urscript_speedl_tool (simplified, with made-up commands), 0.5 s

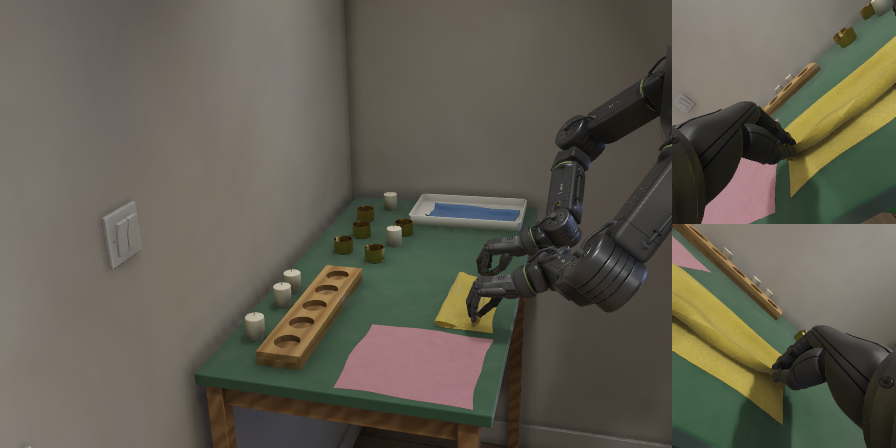R 308 721 1566, -39 91 13, -86 -41 29, 0, tips 13 33 105, 19 42 105, 6 42 105, -11 39 102, -24 40 92. L 253 720 1380, -39 91 13, 86 41 -29, 0, tips 13 -33 105, 18 -43 106, 3 -39 106, -11 -38 102, -23 -40 92. Base. Camera 749, -2 35 94, 100 5 0

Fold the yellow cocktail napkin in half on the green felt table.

right: speedl(in_tool([0.000, -0.012, -0.001, 0.12, 0.00, 0.00]), a=5)
right: rq_move(255)
right: set_thumb([0.000, 0.000, 0.000])
right: set_index([0.000, 0.000, 0.000])
right: set_middle([0.000, 0.000, 0.000])
right: set_ring([0.000, 0.000, 0.000])
right: set_little([0.000, 0.000, 0.000])
left: speedl(in_tool([0.000, 0.010, 0.000, -0.11, 0.00, -0.01]), a=5)
left: rq_move(255)
left: set_thumb([0.000, 0.000, 0.000])
left: set_index([0.000, 0.000, 0.000])
left: set_middle([0.000, 0.000, 0.000])
left: set_ring([0.000, 0.000, 0.000])
left: set_little([0.000, 0.000, 0.000])
set_base([0.000, 0.000, 0.000])
